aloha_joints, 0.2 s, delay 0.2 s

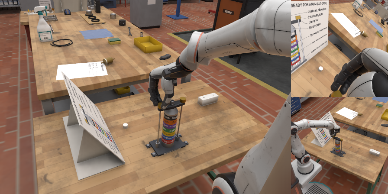R joints 11 -13 130 20 37 -56, 516 -6 255, 0 0 -100, 97 26 0, 15, tips 22 48 176, 33 82 178, 8 88 177, -14 61 80, -31 59 72. Torso joints 505. Base. Camera -100 295 725, 78 -30 -55, -34 -94 3
[0.185, -0.233, 2.278, 0.341, 0.654, -0.970, 0.11, 0.022, 0.048, 0.176, 0.033, 0.082, 0.178, 0.008, 0.088, 0.177, -0.014, 0.061, 0.080, -0.031, 0.059, 0.072, 0.505, 0.000, 0.000, 0.000]

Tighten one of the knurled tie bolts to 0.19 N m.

[0.069, -0.284, 2.321, -0.097, 0.531, -0.191, 0.00, 0.023, 0.061, 0.172, 0.032, 0.076, 0.176, 0.009, 0.081, 0.175, -0.015, 0.061, 0.080, -0.030, 0.059, 0.073, 0.505, 0.000, 0.000, 0.000]
